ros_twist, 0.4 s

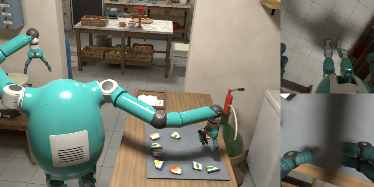R -299 -731 64, 1 0 -100, 100 9 1, 38, tips 0 -28 129, 12 27 130, -12 27 130. L 420 128 314, 0 0 -100, 0 -100 0, 126, tips 0 75 145, 12 -74 147, -12 -74 147. Base. Camera -1276 41 993, 83 -30 -46, -32 -95 4

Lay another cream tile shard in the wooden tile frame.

right_twist: {linear: {x: -0.024, y: -0.002, z: -0.028}, angular: {x: 0.01, y: 0.01, z: 0.02}}
right_gripper: {position: 0.038}
right_thumb: {thumb_x: 0.000, thumb_y: 0.000, thumb_z: 0.000}
right_index: {index_x: 0.000, index_y: 0.000, index_z: 0.000}
right_middle: {middle_x: 0.000, middle_y: 0.000, middle_z: 0.000}
left_twist: {linear: {x: 0.000, y: 0.000, z: 0.000}, angular: {x: 0.00, y: 0.00, z: 0.00}}
left_gripper: {position: 0.126}
left_thumb: {thumb_x: 0.000, thumb_y: 0.000, thumb_z: 0.000}
left_index: {index_x: 0.000, index_y: 0.000, index_z: 0.000}
left_middle: {middle_x: 0.000, middle_y: 0.000, middle_z: 0.000}
cmd_vel: {linear: {x: 0.000, y: 0.000}, angular: {z: 0.000}}
